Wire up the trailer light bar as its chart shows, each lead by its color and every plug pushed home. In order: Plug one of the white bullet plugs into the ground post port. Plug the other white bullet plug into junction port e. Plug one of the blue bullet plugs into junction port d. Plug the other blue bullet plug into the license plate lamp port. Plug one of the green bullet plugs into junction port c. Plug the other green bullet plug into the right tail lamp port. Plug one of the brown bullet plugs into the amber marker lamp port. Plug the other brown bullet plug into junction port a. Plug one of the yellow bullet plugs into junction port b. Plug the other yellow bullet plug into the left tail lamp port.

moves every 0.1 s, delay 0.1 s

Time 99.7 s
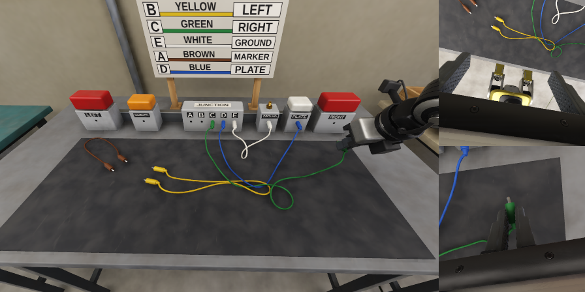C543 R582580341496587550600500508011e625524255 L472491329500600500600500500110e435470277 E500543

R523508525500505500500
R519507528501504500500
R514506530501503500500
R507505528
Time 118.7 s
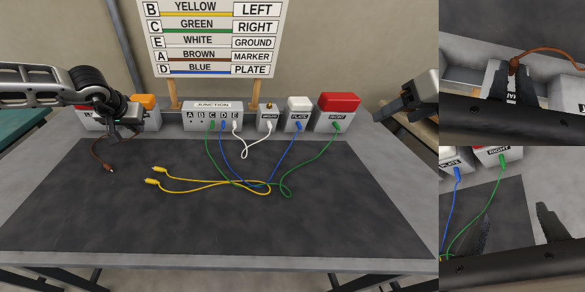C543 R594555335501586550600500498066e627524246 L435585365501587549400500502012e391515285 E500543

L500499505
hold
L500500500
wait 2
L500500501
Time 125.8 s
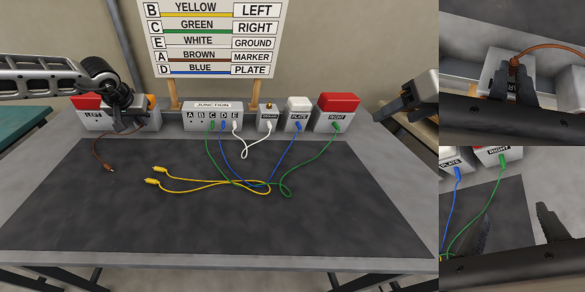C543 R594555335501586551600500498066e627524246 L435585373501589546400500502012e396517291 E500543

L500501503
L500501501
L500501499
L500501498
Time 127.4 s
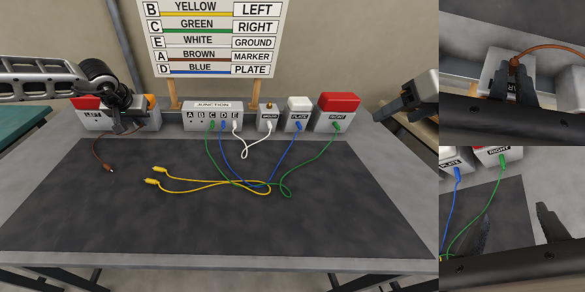C543 R594555335501586550600500498066e627524246 L435585373501587549400501502012e394517289 E500543

L499500497
hold
L500501500499500500500
L500500500
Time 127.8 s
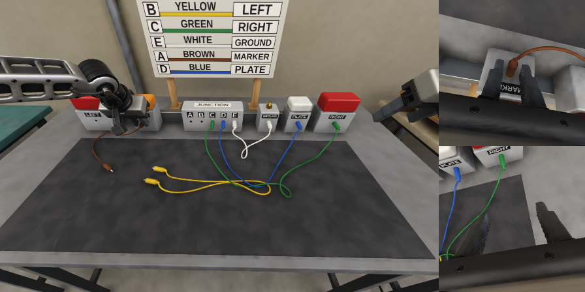C543 R594555335501586550600500498066e627524246 L435585372501587549400500502024e394517289 E500543

hold
hold
L500495498
L500490495
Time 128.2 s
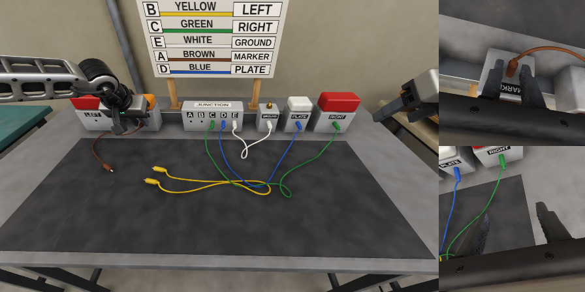C543 R594555335501586550600500498066e627524246 L435585372501588548400500502024e394516289 E500543

L500484492
L500481489500501500500
L500487481500506500500
L499495475501511499500
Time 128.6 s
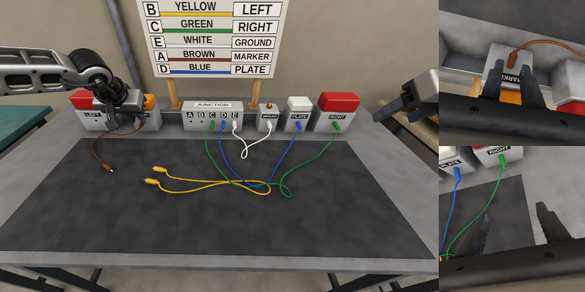C543 R594555335501586550600500498066e627524246 L435578367502588548400500504024e390514284 E500543

L498499477501515499500
L499499483500517500500
L499500487500517500500
L498500489500517500503
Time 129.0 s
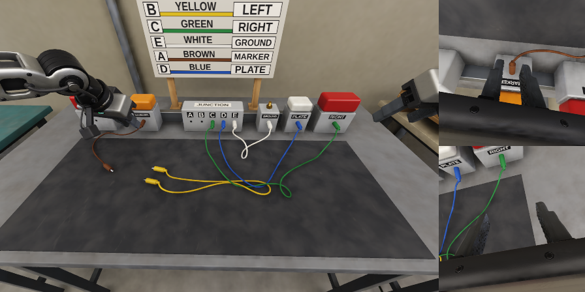C543 R594555335501586550600500498066e627524246 L435577358513587547404500527024e383516276 E500543

L498501489500517500500
L499501490500517500500e492502488
L499500490501517500500
L498499491501517500500
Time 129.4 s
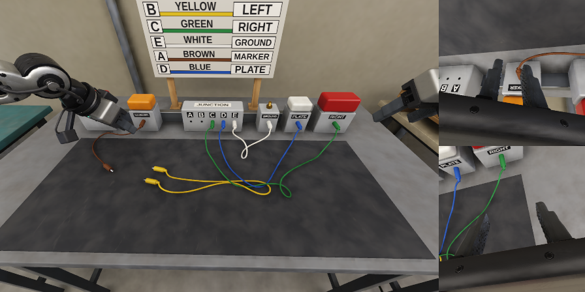C543 R594555335501586550600500498066e627524246 L434577353525587543414500551027e379518271 E500543

L498501491500517499500
L499501491500517499500
L498500491500517500500
L497501491500517501500
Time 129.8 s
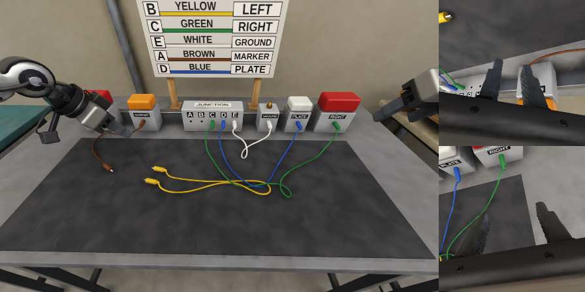C543 R594555335501586550600500498066e627524246 L433577349536586536430500571027e377521268 E500543

L497501491500517500500
L497501491500517500500
L497501491500517500500
L498503491500517500500
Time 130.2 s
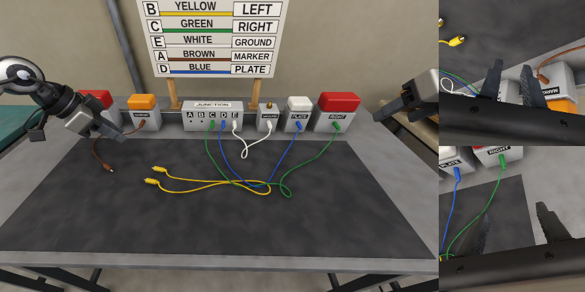C543 R594555335501586550600500498066e627524246 L432578345543586526450499587027e376523267 E500543

L498503492500517500500
L497502492500517500500
L496503491500517500500
L496503492500517500500e503499506
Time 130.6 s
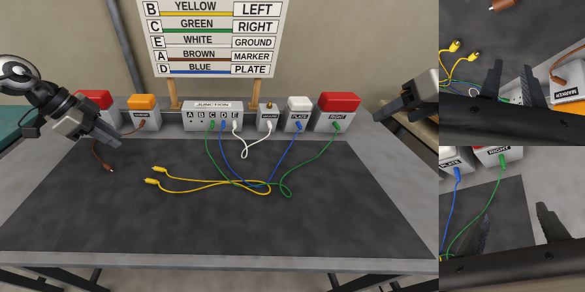C543 R594555335501586550600500498066e627524246 L431579341549586514474499597027e377524268 E500543

L496504492500517501500
L495504492500517501500
L494505492499517500500
L494505493500517500500
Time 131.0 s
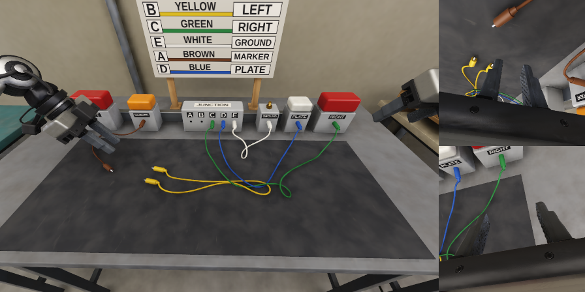C543 R594555335501586550600500498066e627524246 L429581338550587500500500600027e378524270 E500543

L494505493500517500500
L494505493500517500500
L494505494500517500500
L494506494500517500500
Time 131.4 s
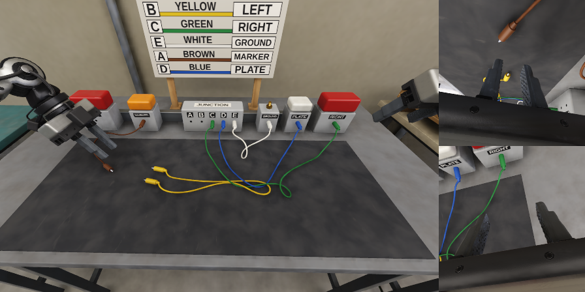C543 R594555335501586550600500498066e627524246 L426583335549586487526499597027e380526273 E500543

L493506495500517500500
L493506496500516501500
L494506497500514501500
L495504498500512500500e506497508
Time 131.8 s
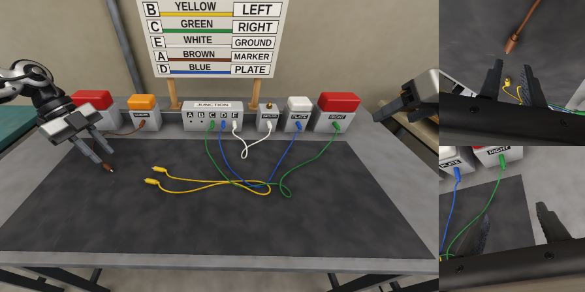C543 R594555335501586550600500498066e627524246 L423585332544587476549500587027e382527277 E500543

L496503499500509500500e505497507
L498502500500506500500
L499502500500503500500
hold
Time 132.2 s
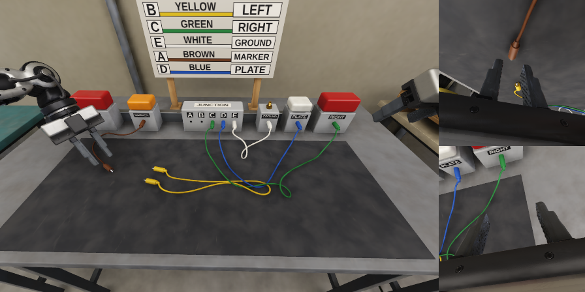C543 R594555335501586550600500498066e627524246 L421587332541587471560499580027e384526279 E500543

hold
hold
L500501499499500501500
L499502499
L499504500
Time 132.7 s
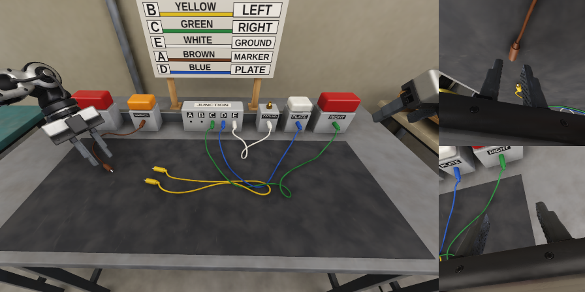C543 R594555335501586550600500498066e627524246 L421587332540587470560500580027e384526279 E500543

L500505501500499500500
L501506501
L500506500500499500500
L500506500
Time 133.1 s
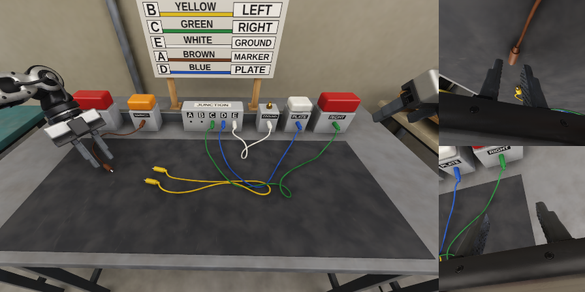C543 R594555335501586550600500498066e627524246 L421589332540587470559501581027e384527280 E500543

L500506500500499500500
L501506500
L500505500500499500500
L500505500
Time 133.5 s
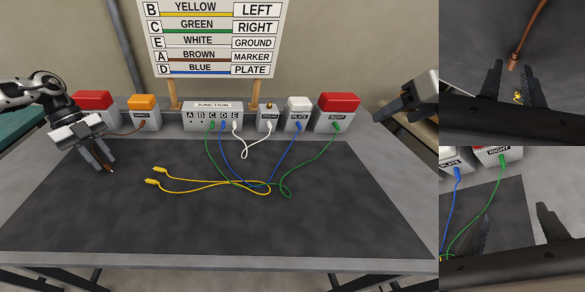C543 R594555335501586550600500498066e627524246 L422592332540587470558501581027e384528280 E500543

L500505500500499500500
L501504499
L500503499
hold
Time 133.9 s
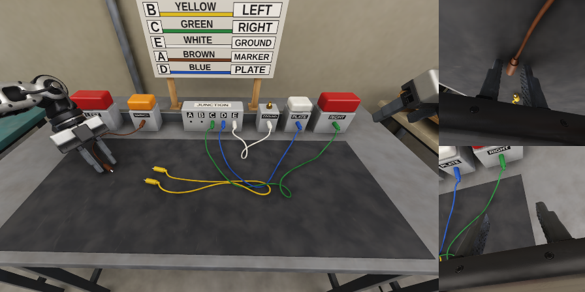C543 R594555335501586550600500498066e627524246 L422594332541587471557501582027e384529280 E500543

hold
hold
L501500500501500500473
hold
L500499500
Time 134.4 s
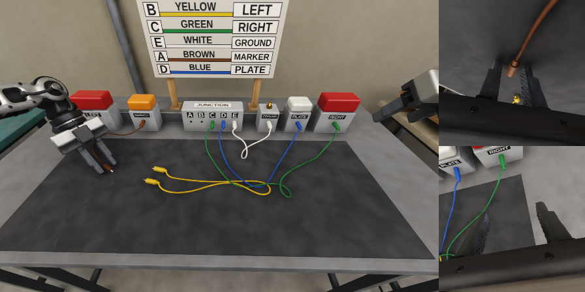C543 R594555335501586550600500498066e627524246 L422594332540587472557500582012e384529279 E500543

hold
hold
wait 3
L501497501500499499500
L502493502500498499500
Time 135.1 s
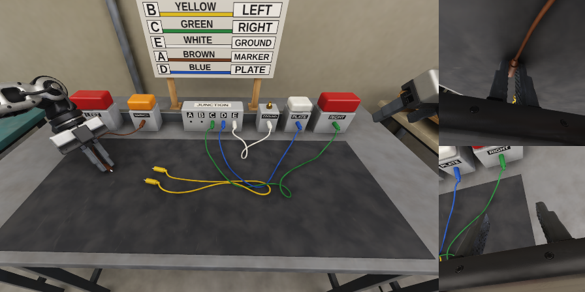C543 R594555335501586550600500498066e627524246 L422594332541587472557500582011e384529279 E500543

L503488502500497500500
L505485501500495500500
L510485502500491500500
L515488504500487500500
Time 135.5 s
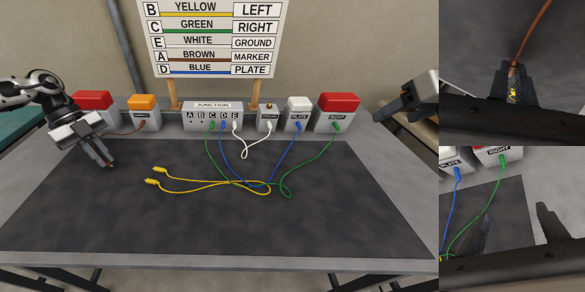C543 R594555335501586550600500498066e627524246 L424589333543587475551499586011e382527278 E500543

L518491505500484500500
L519492506500483500500
L519494506500483499500
L519496506500483499500
